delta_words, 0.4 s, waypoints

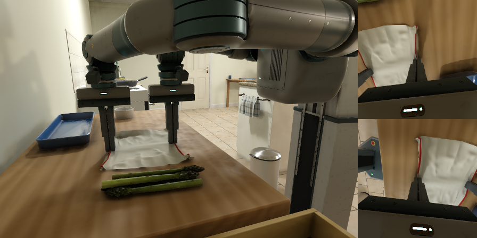R -23 217 615, 0 100 0, -97 0 -24, 2. L -197 216 560, 0 100 0, -97 0 -23, 2. Base. Camera 235, 0 24 97, 100 2 0

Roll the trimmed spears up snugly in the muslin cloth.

R right 2 up 13 away 1 close 1 L left 3 up 14 near 1 close 2
